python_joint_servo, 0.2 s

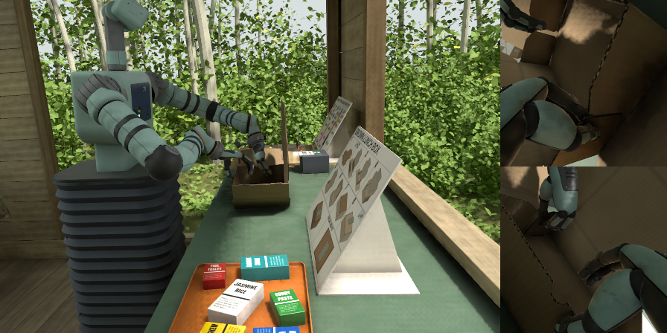R joints 47 38 -69 124 30 -89 98, 411 -24 79, 26 11 -96, 89 36 28, 51, tips 12 7 104, 18 71 105, 3 71 105. L joints 51 49 -60 101 75 -58 -18, 498 121 48, 39 17 -90, -10 99 14, 0, tips 13 -35 104, 18 -44 105, 3 -44 104. Torso joints 310. Base. Camera 556 -1359 434, -8 97 -24, 100 7 -6
right.servo_j([0.820, 0.668, -1.209, 2.172, 0.525, -1.561, 1.709])
right.gripper.move(0.051)
right.move_thumb(0.012, 0.007, 0.104)
right.move_index(0.018, 0.071, 0.105)
right.move_middle(0.003, 0.071, 0.105)
left.servo_j([0.889, 0.848, -1.039, 1.760, 1.307, -1.014, -0.315])
left.gripper.move(0.000)
left.move_thumb(0.013, -0.035, 0.104)
left.move_index(0.018, -0.044, 0.105)
left.move_middle(0.003, -0.044, 0.104)
torso.move(0.310)
base.move(0.000, 0.000, 0.000)

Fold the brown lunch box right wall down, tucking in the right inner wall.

right.gripper.move(0.048)
right.move_thumb(0.013, 0.010, 0.105)
left.servo_j([0.889, 0.844, -1.042, 1.751, 1.310, -1.014, -0.320])
left.move_thumb(0.020, -0.072, 0.078)
left.move_index(0.015, -0.020, 0.089)
left.move_middle(0.004, -0.033, 0.098)
